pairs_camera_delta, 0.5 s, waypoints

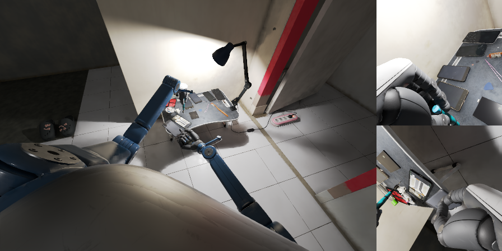R -44 8 977, -62 -77 16, -25 39 89, 0, tips 46 111 135, 41 156 173, 7 57 91, -14 54 83, -31 53 78. L -37 -175 1109, 4 61 79, -22 78 -59, 2, tips 21 -56 176, 34 -79 178, 8 -80 177, -14 -61 79, -32 -60 72. Camera 1115, 0 -65 -76

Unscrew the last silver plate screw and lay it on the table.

R: position x=+0 y=+0 z=+0 thumb thumb_x=+0 thumb_y=+1 thumb_z=+0 index index_x=+0 index_y=+0 index_z=+0 middle middle_x=+0 middle_y=+0 middle_z=+0 ring ring_x=+0 ring_y=+0 ring_z=+0 little little_x=+0 little_y=+0 little_z=+0 | L: position x=+32 y=+28 z=-28 rotation rx=-0.1 ry=+0.0 rz=+0.0 grip=-2 thumb thumb_x=+1 thumb_y=-12 thumb_z=-4 index index_x=-1 index_y=+6 index_z=-2 middle middle_x=+1 middle_y=+6 middle_z=-3 ring ring_x=+0 ring_y=+0 ring_z=+0 little little_x=+1 little_y=+0 little_z=+0
